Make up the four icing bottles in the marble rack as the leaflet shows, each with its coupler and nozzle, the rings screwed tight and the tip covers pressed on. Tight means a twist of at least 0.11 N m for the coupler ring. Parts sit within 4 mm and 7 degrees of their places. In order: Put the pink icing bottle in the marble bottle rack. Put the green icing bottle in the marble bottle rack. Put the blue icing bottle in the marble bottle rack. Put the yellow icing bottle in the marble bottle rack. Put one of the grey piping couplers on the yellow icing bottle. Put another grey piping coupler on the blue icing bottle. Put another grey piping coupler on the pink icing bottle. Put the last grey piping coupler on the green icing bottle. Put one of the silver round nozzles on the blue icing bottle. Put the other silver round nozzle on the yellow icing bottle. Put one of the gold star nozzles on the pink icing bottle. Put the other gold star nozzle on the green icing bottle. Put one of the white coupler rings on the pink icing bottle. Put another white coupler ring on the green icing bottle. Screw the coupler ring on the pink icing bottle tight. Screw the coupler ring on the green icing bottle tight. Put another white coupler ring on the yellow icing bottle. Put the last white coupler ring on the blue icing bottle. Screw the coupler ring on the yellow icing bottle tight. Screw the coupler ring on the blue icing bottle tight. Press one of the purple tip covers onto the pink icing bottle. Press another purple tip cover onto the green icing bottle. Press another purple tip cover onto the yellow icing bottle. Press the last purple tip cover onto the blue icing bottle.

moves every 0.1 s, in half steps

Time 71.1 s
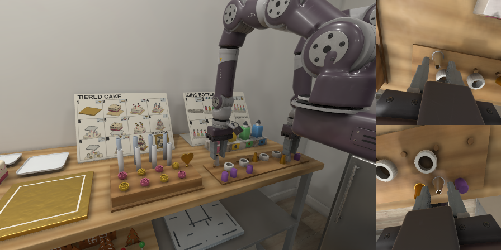C516 R616583430500600499591500543034e617456429 L534583416500600500591500542034e540457405

R503524499 L505522498
R503512497502500501466 L505510498501500503466
R501504498 L503502497
R501502498500500500500 L503500499
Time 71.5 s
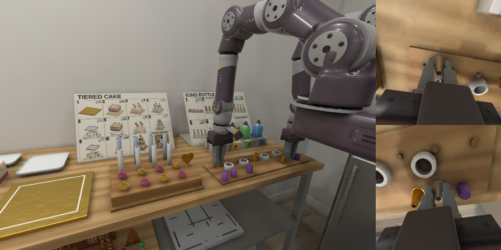C516 R617587430500600500591500543018e616459430 L535587415500600500591500542018e540460406

L500500500
R501502498
hold
R501500498 L503496499
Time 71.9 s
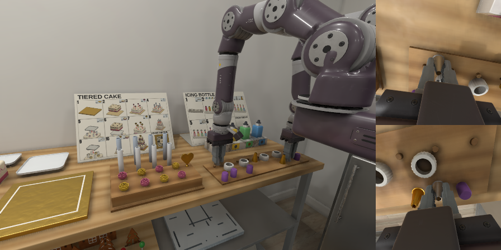C516 R617587430501600500591499543018e616459430 L535587416500600500591500542018e540460406

R499482502 L509478505
R496460511 L515458518
R492444538 L525446541
R488440562 L535446560498500499500
